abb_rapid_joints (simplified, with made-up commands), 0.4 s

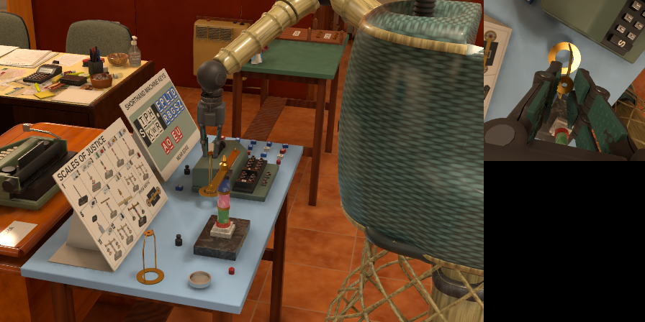R joints 107 48 53 116 -90 -63 134, 647 -213 195, 0 1 -100, -93 -36 0, 18. Torso joints 805. Base. Camera -141 1404 997, 35 -83 -42, -92 -40 3
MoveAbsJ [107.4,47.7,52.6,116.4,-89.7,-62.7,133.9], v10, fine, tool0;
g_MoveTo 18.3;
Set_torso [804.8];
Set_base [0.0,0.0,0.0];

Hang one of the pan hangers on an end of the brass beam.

MoveAbsJ [109.9,49.4,52.8,119.3,-88.6,-64.6,116.7], v80, fine, tool0;
g_MoveTo 10.2;
Set_torso [804.0];
